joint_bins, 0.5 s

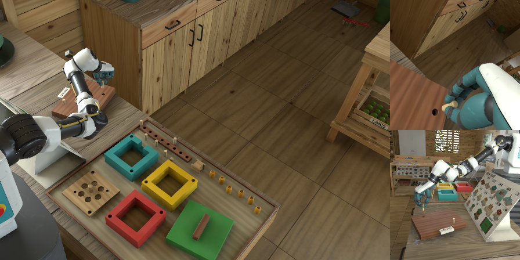R joints 20 51 67 17 -72 55, 422 -701 107, 0 0 -100, 35 -94 0, 3, tips 15 38 124, 24 54 125, 6 57 126, -10 42 56, -22 42 51. Torso joints 459. Base. Camera -781 44 1288, 45 -53 -72, -69 -72 10

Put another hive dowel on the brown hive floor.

126 119 114 121 144 128 0 128 128 128 128 128 128 128 128 128 128 128 128 128 128 128 128 128 128 128
